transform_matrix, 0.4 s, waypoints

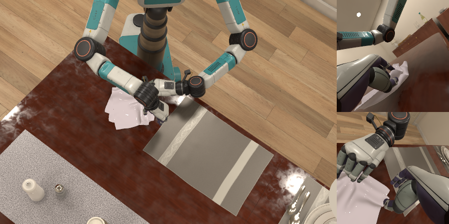R 574 -113 78, -5 -30 -95, 17 94 -31, 45, tips 15 18 122, 21 77 123, 4 77 123, -13 78 120, -28 80 107. L 441 -106 31, -11 -57 -82, 14 80 -58, 6, tips 17 -45 120, 21 -80 124, 4 -51 125, -13 -61 120, -28 -62 108. Camera 1190 -334 1557, -38 18 -91, 17 98 12
right matrix: -0.985 0.165 -0.054 0.574 0.174 0.937 -0.302 -0.113 0.001 -0.307 -0.952 0.078; gripper: 0.045; thumb: 0.015 0.018 0.122; index: 0.021 0.077 0.123; middle: 0.004 0.077 0.123; ring: -0.013 0.078 0.120; little: -0.028 0.080 0.107
left matrix: -0.984 0.142 -0.106 0.441 0.177 0.805 -0.566 -0.106 0.005 -0.576 -0.817 0.031; gripper: 0.006; thumb: 0.017 -0.045 0.120; index: 0.021 -0.080 0.124; middle: 0.004 -0.051 0.125; ring: -0.013 -0.061 0.120; little: -0.028 -0.062 0.108

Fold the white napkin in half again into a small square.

right matrix: -0.975 0.223 -0.019 0.558 0.223 0.965 -0.139 -0.152 -0.013 -0.139 -0.990 0.094; gripper: 0.069; thumb: 0.015 0.005 0.122; index: 0.021 0.090 0.123; middle: 0.004 0.090 0.123; ring: -0.013 0.090 0.120; little: -0.028 0.090 0.104
left matrix: -0.984 0.142 -0.106 0.440 0.177 0.805 -0.566 -0.106 0.004 -0.576 -0.818 0.031; gripper: 0.000; thumb: 0.016 -0.050 0.118; index: 0.021 -0.081 0.123; middle: 0.005 -0.044 0.121
